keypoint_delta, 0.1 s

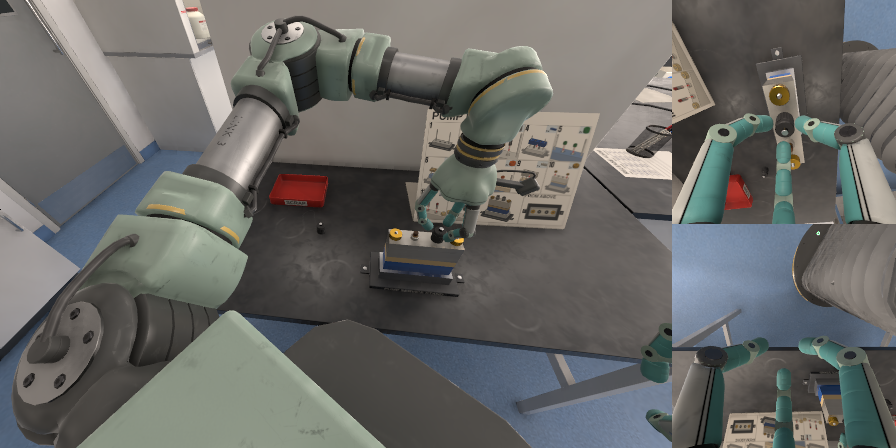R 343 300 38, 0 100 0, -80 0 60, 41, tips 0 -29 146, 24 14 146, -24 14 146. L 203 341 322, 0 100 0, 23 0 -97, 30, tips 0 23 146, 20 -11 147, -20 -12 147. Base. Head 37 46. Camera 1332, 0 72 69, 100 0 0

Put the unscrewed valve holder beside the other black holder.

R500500500504500497496500502t500500500i500500500m500500500 L500505499464501501536501501t500500500i499500500m500500500 B500500500 E500500
